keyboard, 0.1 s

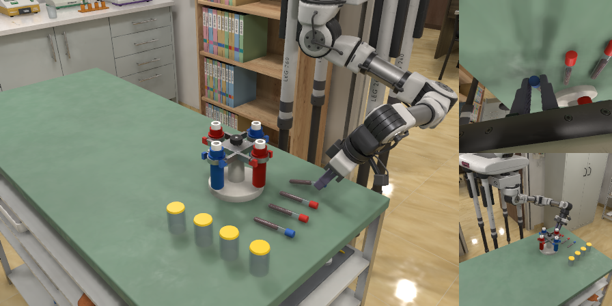R 222 572 854, -43 85 31, -58 0 -81, 16. Base. Camera 608, 0 50 87, 100 0 0

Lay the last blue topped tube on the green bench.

> d3 f5 s2 x3
